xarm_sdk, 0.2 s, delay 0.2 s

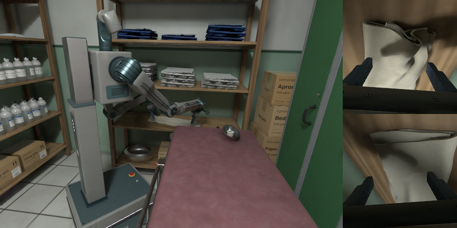R 782 -9 632, 23 53 -82, -77 -42 -49, 96. L 578 308 613, 34 -8 -94, 73 65 21, 97. Camera -334 -1102 1199, 59 74 -33, 79 -61 2
right.set_servo_cartesian([781.6, -8.8, 631.7, -149.3, 17.9, -50.9])
right.set_gripper_position(742)
left.set_servo_cartesian([578.4, 307.9, 612.5, 167.3, 16.2, 128.0])
left.set_gripper_position(749)

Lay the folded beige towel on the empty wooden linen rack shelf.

right.set_servo_cartesian([781.3, -9.6, 636.3, -148.4, 19.6, -50.2])
left.set_servo_cartesian([579.2, 306.4, 616.4, 165.9, 17.5, 128.2])
